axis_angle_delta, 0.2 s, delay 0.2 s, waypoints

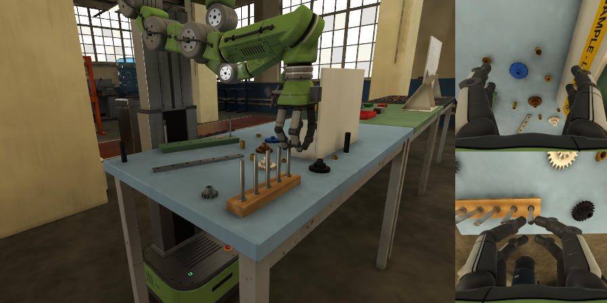R 673 -156 968, 0 0 -100, 0 100 0, 12, tips 18 -15 145, 18 13 145, -18 13 145, -18 -13 145. L 407 260 1009, 0 0 -100, 100 0 0, 126, tips 18 74 147, 18 -74 147, -18 -74 147, -18 74 147. Base. Camera 965 -683 1118, -68 68 -27, 72 70 -3

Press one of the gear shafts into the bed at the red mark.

right position: 0.0 0.0 -0.4; rotation: 0.12 -0.74 -0.66 0.2; gripper: 2.0; thumb: 0.0 -0.3 0.1; index: 0.0 0.5 0.1; middle: 0.0 0.5 0.1; ring: 0.0 -0.5 0.1
left position: 0.0 0.0 0.0; rotation: 0.07 0.02 -1.00 0.9
base: 0.1 0.0 0.0
